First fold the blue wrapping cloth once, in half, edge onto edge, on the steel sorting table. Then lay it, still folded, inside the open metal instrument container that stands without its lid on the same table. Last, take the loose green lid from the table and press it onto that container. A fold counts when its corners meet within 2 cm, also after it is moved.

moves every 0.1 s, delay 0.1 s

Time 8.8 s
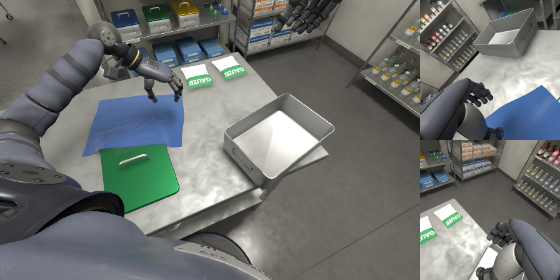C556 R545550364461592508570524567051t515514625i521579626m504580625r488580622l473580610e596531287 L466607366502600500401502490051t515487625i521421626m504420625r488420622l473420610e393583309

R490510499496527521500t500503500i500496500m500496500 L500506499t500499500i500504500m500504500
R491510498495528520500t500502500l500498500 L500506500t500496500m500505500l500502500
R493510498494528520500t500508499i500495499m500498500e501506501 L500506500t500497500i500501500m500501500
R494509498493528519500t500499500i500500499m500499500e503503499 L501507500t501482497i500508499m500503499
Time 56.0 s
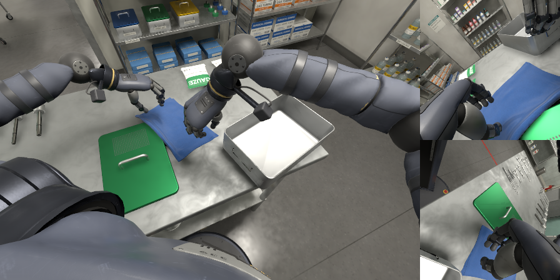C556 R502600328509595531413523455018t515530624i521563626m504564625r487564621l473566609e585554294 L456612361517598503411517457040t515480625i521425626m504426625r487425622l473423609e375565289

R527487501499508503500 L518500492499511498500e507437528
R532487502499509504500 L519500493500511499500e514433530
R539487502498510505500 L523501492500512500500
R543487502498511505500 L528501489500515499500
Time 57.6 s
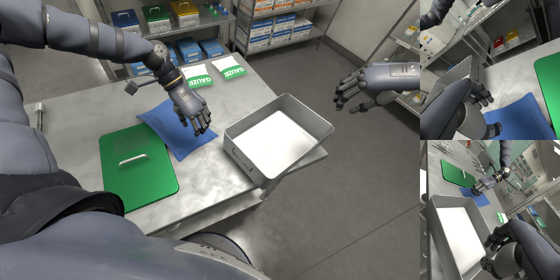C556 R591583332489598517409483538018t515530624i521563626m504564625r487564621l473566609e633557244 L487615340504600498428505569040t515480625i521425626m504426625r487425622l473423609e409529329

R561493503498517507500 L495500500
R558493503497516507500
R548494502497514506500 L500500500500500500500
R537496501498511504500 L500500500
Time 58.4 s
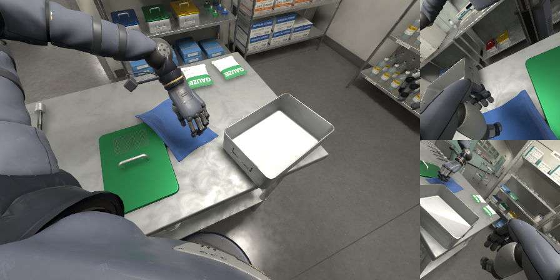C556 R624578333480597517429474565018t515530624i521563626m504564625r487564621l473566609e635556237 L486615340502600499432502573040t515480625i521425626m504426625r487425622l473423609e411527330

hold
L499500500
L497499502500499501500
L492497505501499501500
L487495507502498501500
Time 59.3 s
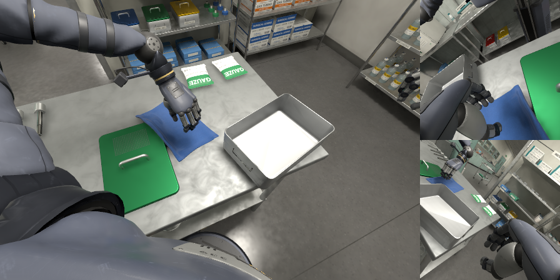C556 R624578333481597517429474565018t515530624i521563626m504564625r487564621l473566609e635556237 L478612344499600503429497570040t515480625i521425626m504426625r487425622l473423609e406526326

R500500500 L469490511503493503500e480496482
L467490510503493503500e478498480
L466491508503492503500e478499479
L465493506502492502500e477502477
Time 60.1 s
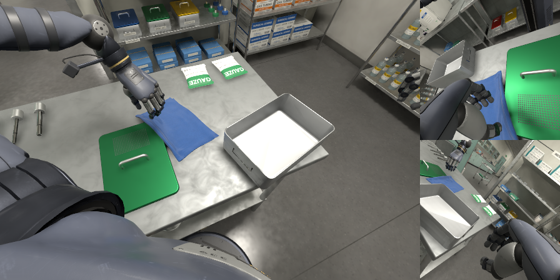C556 R624578333480597517429474565018t515530624i521563626m504564625r487564621l473566609e635556237 L451605351492599509415488552040t515480625i521425626m504426625r487425622l473423609e387527308

L480504495500494499500e483522481
L486507494498495498500e485525483
L493509493497496497500e489530488
L499510493497497496500e492532491
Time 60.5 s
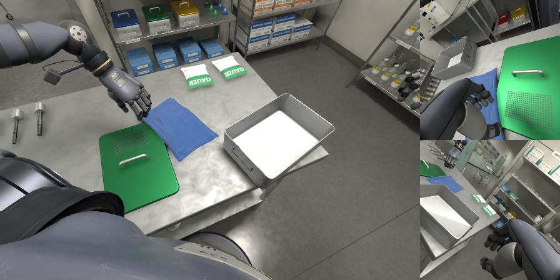C556 R624578333480597517429474565018t515530624i521563626m504564625r487564621l473566609e635556237 L442607349493600507411491544040t515480625i521425626m504426625r487425622l473423609e379536300

L506511492497499495500e496534495
Re500499499 L512511493496501495500e499536500
L518510494496503495500
L524507495496504495500e508536509
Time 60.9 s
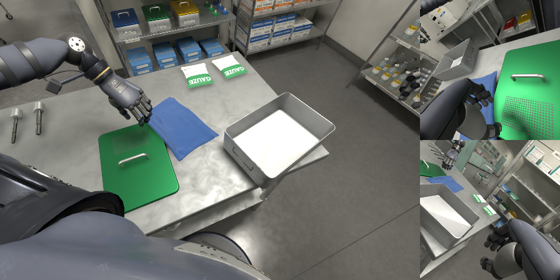C556 R624578333481597517429474565018t515530624i521563626m504564625r487564621l473566609e635555237 L444611346500600502409499542040t515480625i521425626m504426625r487425622l473423609e377550297

L528507495496506496500e511534512
L531503497497507496500e515529517
L532502497498508497500e517524519
L532500497499509498500e519522520
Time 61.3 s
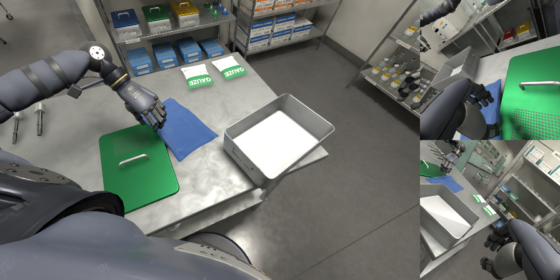C556 R624578333481597517429474565018t515530624i521563626m504564625r487564621l473566609e635555237 L456614344507600496414508550040t515480625i521425626m504426625r487425622l473423609e382565302

L532497497500510499500e521519521
L531495497500510500500e521512522
L528494498500510500500e521507522
L526494499501509501500e521507520
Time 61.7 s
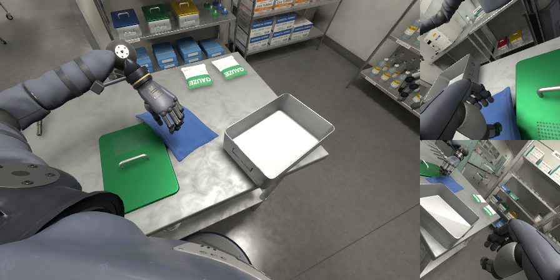C556 R624578333481597517429474565018t515530624i521563626m504564625r487564621l473566609e635555237 L469614342507600494422509561040t515480625i521425626m504426625r487425622l473423609e391573312

L524493498502508501500e520505518
L521493498502508502500e518501517
L517493498502507502500e516499515
L514494499502506502500e513498512
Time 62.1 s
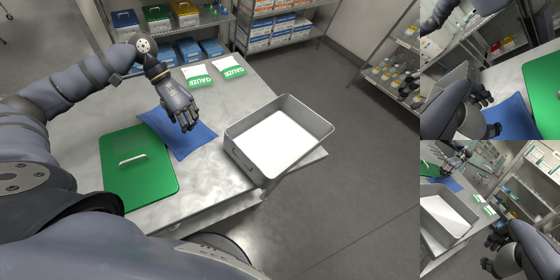C556 R624579333481597517429474565018t515530624i521563626m504564625r487564621l473566609e635555237 L479611342504600495430506571040t515480625i521425626m504426625r487425622l473423609e400575320

L512495499502505501500e511498510
L509496499502504501500e509498508
L505497499
L503498500
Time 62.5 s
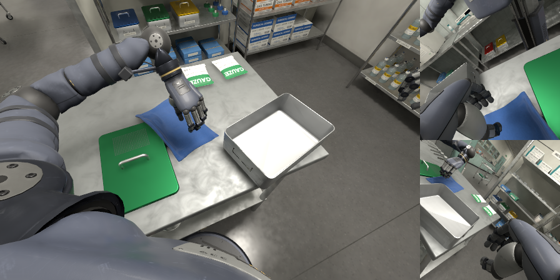C556 R624578333481597517429474565018t515530624i521563626m504564625r487564621l473566609e635555237 L485608341502600498436503577040t515480625i521425626m504426625r487425622l473423609e405574324

hold
L500500500
hold
hold
L499512500
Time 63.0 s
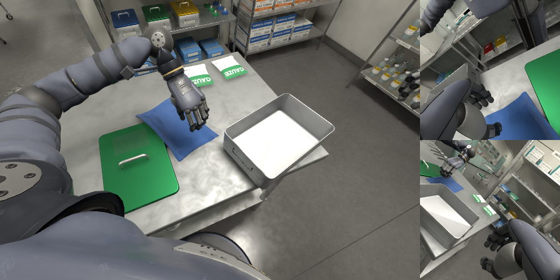C556 R624578333481597517429474565018t515530624i521563626m504564625r487564621l473566609e635555237 L485608341502600498436502577040t515480625i521425626m504426625r487425622l473423609e405574325

L499524501500500501500
L498532501
L499533501
L499529500
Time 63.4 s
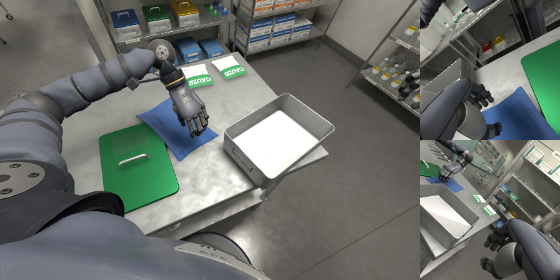C556 R624578333481597517429474565018t515530624i521563626m504564625r487564621l473566609e635555237 L485618342501600498436502577040t515480625i521425626m504426625r487425622l473423609e405577324

L500523500501500500500
L500518500
L500515500
L500508500
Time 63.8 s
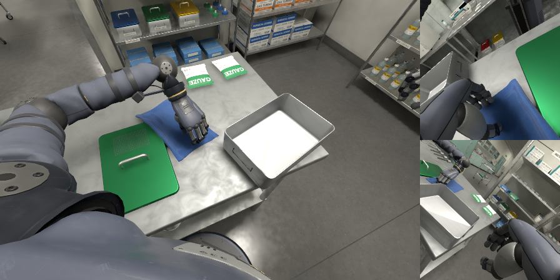C556 R624578333481597517429474565018t515530624i521563626m504564625r487564621l473566609e635555237 L485628342501600499436501577040t515480625i521425626m504426625r487425622l473423609e406580322

hold
L500500500
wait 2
L500502500
L500503500
L499504500
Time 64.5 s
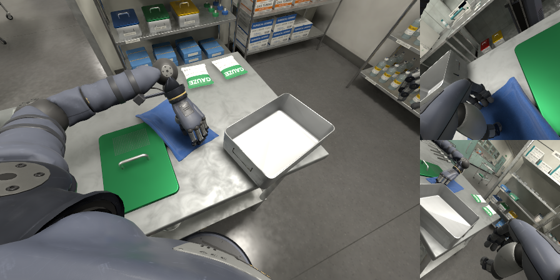C556 R624578333481597517429474565018t515530624i521563626m504564625r487564621l473566609e635555237 L485630342501600499436501577040t515480625i521425626m504426625r487425622l473423609e406581322

L499505500
Li501500500
hold
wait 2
Lt500495500i500505500m500505500r500506500l500504500
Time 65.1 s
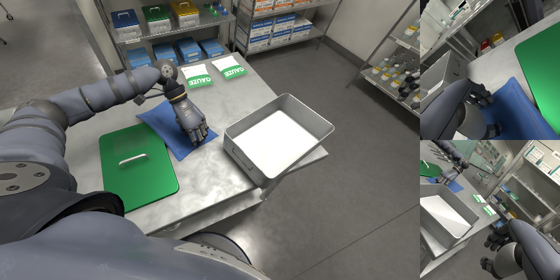C556 R624578333481597517429474565018t515530624i521563626m504564625r487564621l473566609e635555237 L485630342501600499436501577040t515481624i521426625m504426625r487425622l473423609e406581322

hold
Lt500495500i500505500m500505500r500506500l500504500
Lt500495500i500505500m500505500r500506500l500504500
Lt500495500i500505500r500506500l500504500
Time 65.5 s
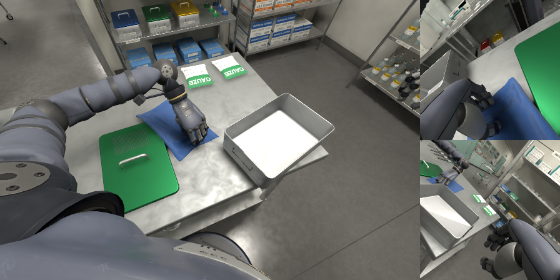C556 R624578333481597517429474565018t515530624i521563626m504564625r487564621l473566609e635555237 L485630342501600499436501577031t515477625i521431625m504431625r487432622l473428609e406581322

Lt500495500i500505500m500505500r500506500l500505500
Lt501495500i500505500m500505500r500506500l500505500
Lt501494500i500505500m500505500r500506500l500505500
Lt501494500i500505500m500505500r500506500l500506500
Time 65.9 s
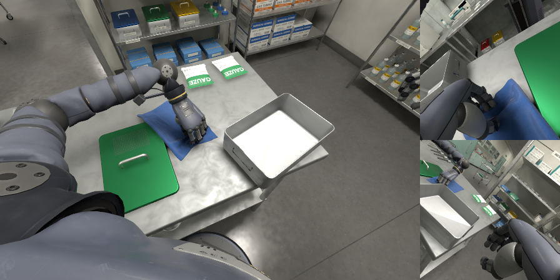C556 R624578333481597517429474565018t515530624i521563626m504564625r487564621l473566609e635555237 L485630342501600499436501577020t514472625i521437625m504438625r487440622l473434609e406581322

Lt500494500i500505500m500505500r500506500l500506500
Lt500494500i500505500m500505500r500506500l500506500
Lt500493499i500505500m500505500r500506500l500506500
Lt501493499i500505500m500505500r500506499l500506500
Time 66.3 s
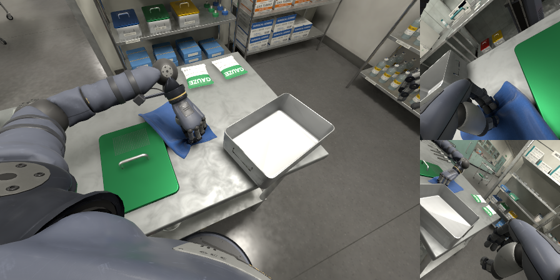C556 R624578333481597517429474565018t515530624i521563626m504564625r487564621l473566609e635555237 L485630342501600499436501577009t514467625i521443625m504444625r487448622l472441610e406581322

Lt501494500i500505500m500505500l500506500
Lt500495500i500505500m500505500l500506500
Lt500493500i500506499m500505500l500505500
Lt501496499
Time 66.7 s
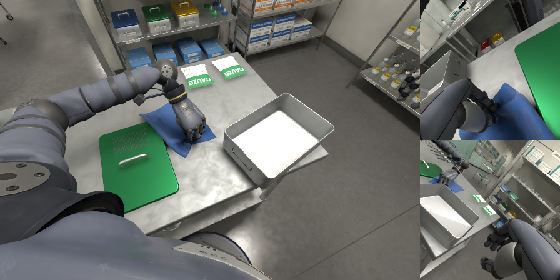C556 R624578333481597517429474565018t515530624i521563626m504564625r487564621l473566609e635555237 L485630342501600499436501577000t514464625i521448626m504449626r487452621l472449610e406581322

Lt501490497i500505498m500503499
Lt502484495i499508497m500504498
Lt502481494i499509497m500505498
hold
hold
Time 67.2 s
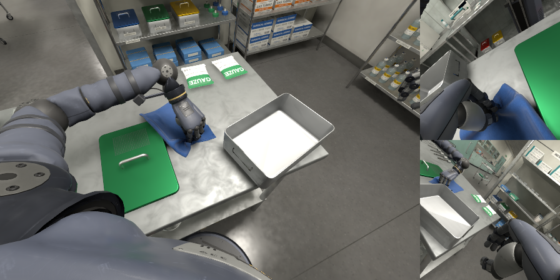C556 R624578333481597517429474565018t515530624i521563626m504564625r487564621l473566609e635555237 L485630342501600499436501577000t514463626i521449626m503450626r487453621l472451610e406581322

Lt502481494i499509497
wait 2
L501495496i498509496
L503484491
L505471484500500501500i499510496m501505497
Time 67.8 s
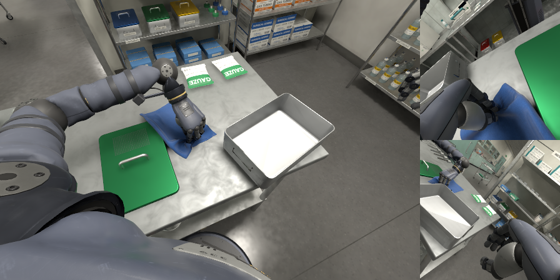C556 R624578333481597517429474565018t515530624i521563626m504564625r487564621l473566609e635555237 L485628340501600499436501577000t514462626i521448626m503449626r487453621l472451610e406581322

L505464478
L505465472500499500500
L504469468500498500500
L504473465499497501500
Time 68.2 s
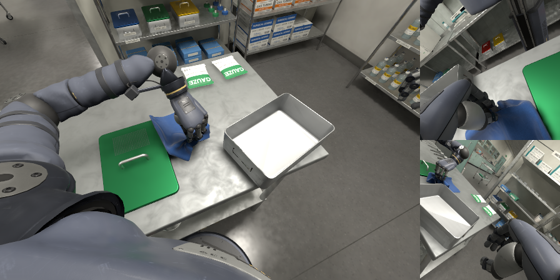C556 R624578333480597517429474565018t515530624i521563626m504564625r487564621l473566609e635555237 L487614331500600500435500576000t514461625i522448626m504449626r487453621l472451610e403577322

L505476463499497501500
L506480461497495503500
L508484461495492505500
L510488466494489506500e506497506
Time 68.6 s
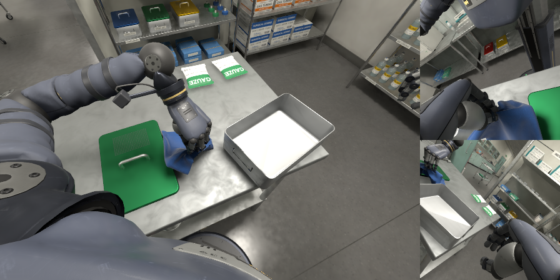C556 R624578333481597517429474565018t515530624i521563626m504564625r487564621l473566609e635555237 L489604314496600497430499572000t514461625i522448626m504449626r487453621l472451610e401574322

L511491474494487508500
L511494484494483511500
L511497491494480513500
L513498495495478513500
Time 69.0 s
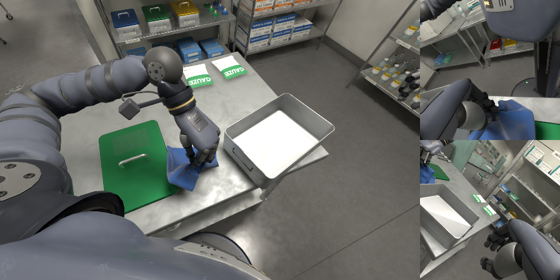C556 R624578333481597517429474565018t515530624i521563626m504564625r487564621l473566609e635555237 L493600304484598487417494555000t514461625i522449626m504449626r487453621l472451610e406574325

L515499497497477513500
L518499498500476513500
L520499500503476513500
L520499502504477514500
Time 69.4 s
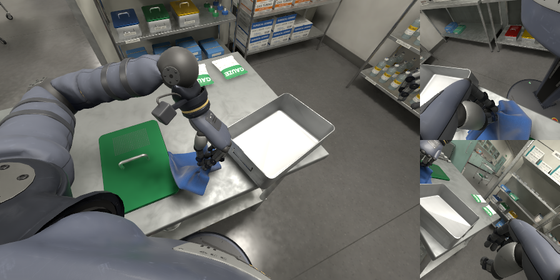C556 R624578333481597517429474565018t515530624i521563626m504564625r487564621l473566609e635555237 L500600302472593477406478525000t514461625i522449626m504449626r487453621l472451610e414573330

L519499504505477513500
L521499506507476508500
L524499508510477503500
L524499510511479500500
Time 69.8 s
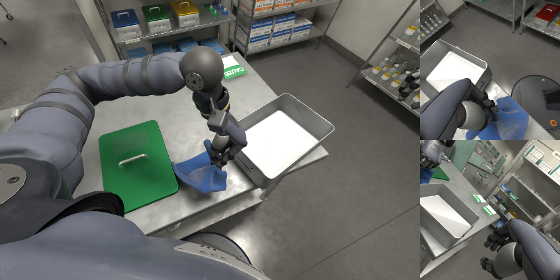C556 R624578333481597517429474565018t515530624i521563626m504564625r487564621l473566609e635555237 L508599304466591474408463490000t514461625i522449626m504449626r487453621l472451610e427571337

L522500511512481498500
L517500509510485498500
L512500506507489499500
L506499504
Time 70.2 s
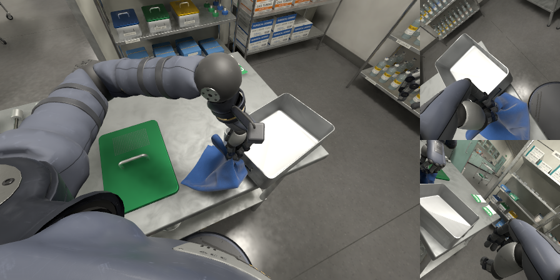C556 R624578333481597517429474565018t515530624i521563626m504564625r487564621l473566609e635555237 L517600309474594480413468462000t514461625i522449626m504449626r487453621l472451610e436569340

L502500501
hold
hold
hold
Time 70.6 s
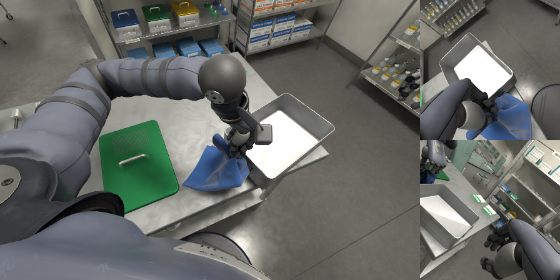C556 R624578333481597517429474565018t515530624i521563626m504564625r487564621l473566609e635555237 L518600309474595481415469459000t514461625i522449626m504449626r487453621l472451610e439569340

hold
L500499500501499499500
L505498501502496498500
L511498502504493497500
L518497503507489495500
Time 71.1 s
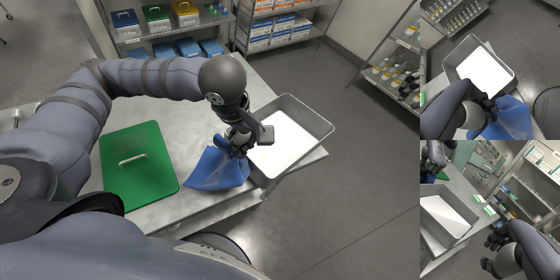C556 R624578333481597517429474565018t515530624i521563626m504564625r487564621l473566609e635555237 L520599310477596482416471455000t514461625i522449626m504449626r487453621l472451610e439569340

L523496504509487494500
L525497506508488495500
L524499508506489498500
L525502511502492501500
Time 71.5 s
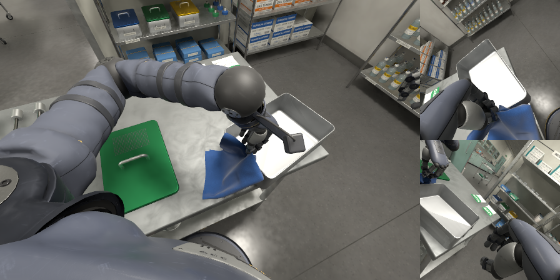C556 R624578333481597517429474565018t515530624i521563626m504564625r487564621l473566609e635555237 L530598312486599490423483438000t514461625i522449626m504449626r487453621l472451610e448568341

L526505514498495505500
L526508516495498507500
L525509518495500507500
L523511520494502507500
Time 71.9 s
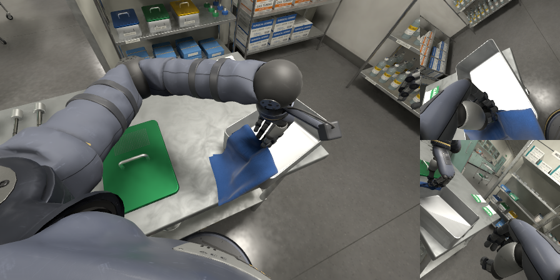C556 R624578333481597517429474565018t515530624i521563626m504564625r487564621l473566609e635555237 L541601318479597485429475434000t514461625i522449626m504449626r487453621l472451610e460568341

L521512520493503507500
L518512518494503506500
L514510515495503505500
L508505509
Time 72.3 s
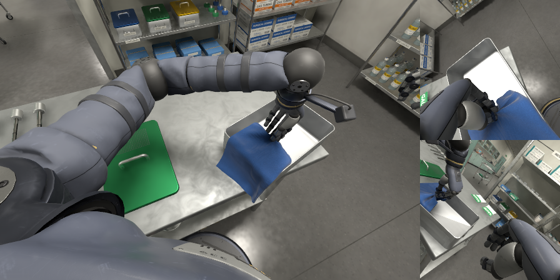C556 R624578333481597517429474565018t515530624i521563626m504564625r487564621l473566609e635555237 L549605326469592478430462440000t514461625i522449626m504449626r487453621l472451610e468568339

hold
hold
hold
hold
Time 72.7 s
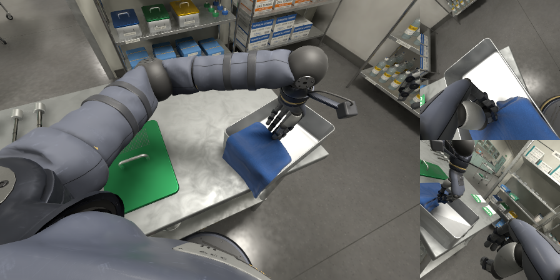C556 R624578333481597517429474565018t515530624i521563626m504564625r487564621l473566609e635555237 L550606327467592477430460441000t514461625i522449626m504449626r487453621l472451610e471568339

hold
hold
hold
hold
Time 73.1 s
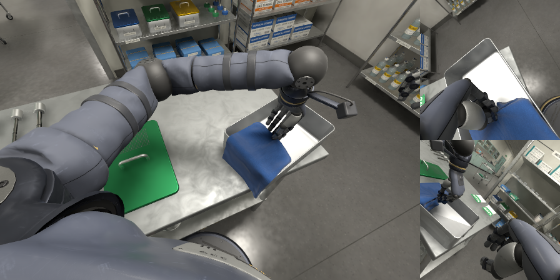C556 R624578333481597517429474565018t515530624i521563626m504564625r487564621l473566609e635555237 L550606327467592477430460441000t514461625i522449626m504449626r487453621l472451610e470568339

hold
hold
hold
hold
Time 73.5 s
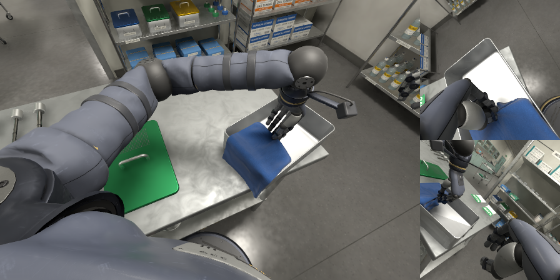C556 R624578333481597517429474565018t515530624i521563626m504564625r487564621l473566609e635555237 L550606327467592477430460441000t514461625i522449626m504449626r487453621l472451610e471568339

hold
hold
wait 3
L505503507499501500500e502497500
L510507515499502500500
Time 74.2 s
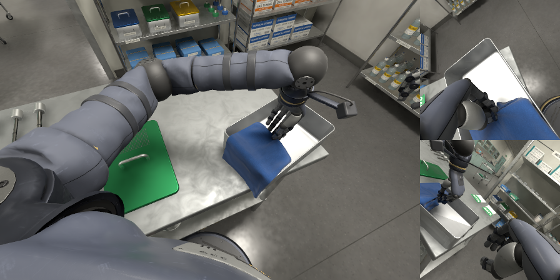C556 R624578333481597517429474565018t515530624i521563626m504564625r487564621l473566609e635555237 L550606327467592477430460441000t514461625i522449626m504449626r487453621l472451610e471568339

L513509520499503499500
L515510522499503499500
L516510522499503499500
L516510521500502498500
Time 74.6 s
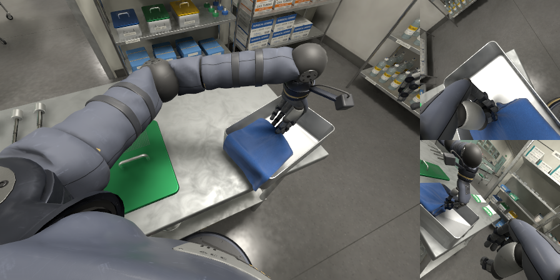C556 R624579333481597517429474565018t515530624i521563626m504564625r487564621l473566609e635555237 L556610336467591476427459445000t514461625i522449626m504449626r487453621l472451610e474568338

L515509517503502495500
L514508514506501492500
L514508510509500489500
L513508508510500487500
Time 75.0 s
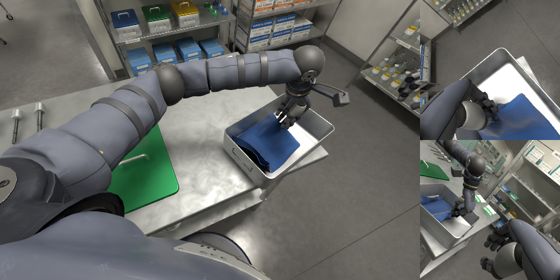C556 R624579333481597517429474565018t515530624i521563626m504564625r487564621l473566609e635555237 L563614343474595482423468445000t514461625i522449626m504449626r487453621l472451610e477569337

L511507506508500488500
L508504505505500492500
L504502503503500496500
hold
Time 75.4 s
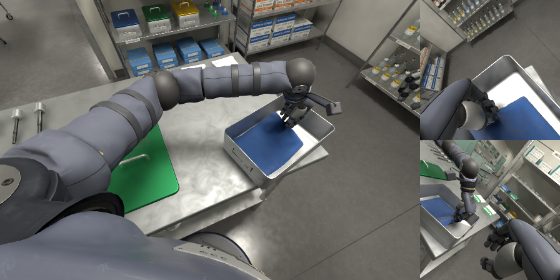C556 R624578333481597517429474565018t515530624i521563626m504564625r487564621l473566609e635555237 L568617346488599491419485443000t514461625i522449626m504449626r487453621l472451610e474573337

L500500500
hold
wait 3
L501504500502500496500
L503510500505500493500
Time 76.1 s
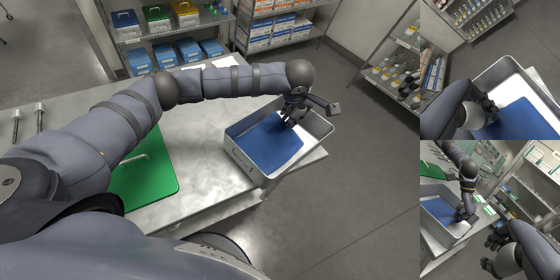C556 R624579333481597517429474565018t515530624i521563626m504564625r487564621l473566609e635555237 L568617346489599492419487443000t514461625i522449626m504449626r487453621l472451610e473573337

L502514499506500493500e489510499
L500516498505500493500
L499516496504500494500
L497515496503500495500
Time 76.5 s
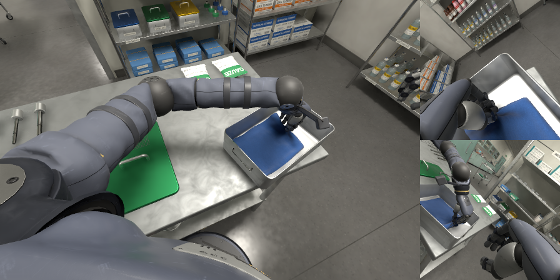C556 R624578333481597517429474565018t515530624i521563626m504564625r487564621l473566609e635555237 L569623346500600500419500442000t514460625i522449626m504449626r487453621l472451610e469578336

L498509497502500497500
hold
hold
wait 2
L500500501
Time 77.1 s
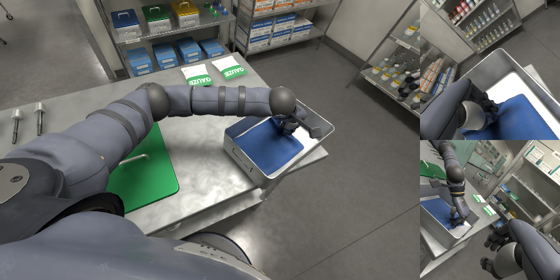C556 R624579333481597517429474565018t515530624i521563626m504564625r487564621l473566609e635555237 L569627345503600502419504442000t514460625i522449626m504449626r487453621l472451610e466581335

hold
L500501501
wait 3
L499502500
L500505500
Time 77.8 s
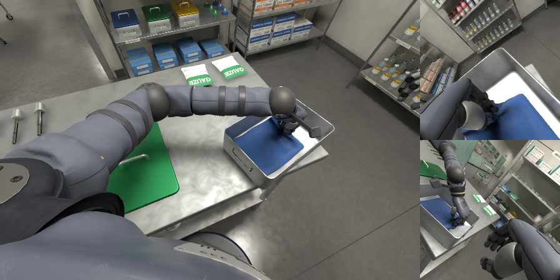C556 R624579333481597517429474565018t515530624i521563626m504564625r487564621l473566609e635555237 L569627345503600502419504442000t514460625i522449626m504449626r487453621l472451610e467581335

L500505500t502486495i499507498m501503498r500498501l500498500
Lt502500498i499495500m500493499r499488502l498489501
Lt501515500i499483501m500486500r500479501l499477501
L499500500t501521500i499480500m500483500r500479501l501477500
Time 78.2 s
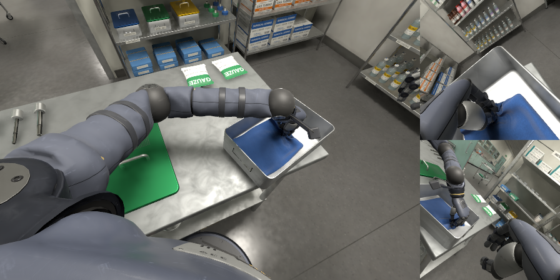C556 R624579333481597517429474565018t515530624i521563626m504564625r487564621l473566609e635555237 L569628345503600502419504442000t514460625i522448626m504447626r487449622l471448610e467582335

Lt500519500i500484499m500487499r501488499
L500499500i500491499m500490499r501492499l502493499
hold
Lt500501500l500498499
